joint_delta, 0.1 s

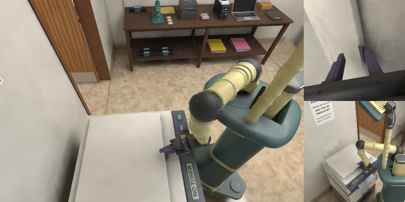R joints -86 72 4 130 37 -71 -78, 185 426 991, 56 56 -62, -44 -43 -79, 41. Torso joints 935. Camera -5 738 1867, 42 -47 -78, -75 -66 -1

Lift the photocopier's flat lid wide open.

R509457500520497532485499
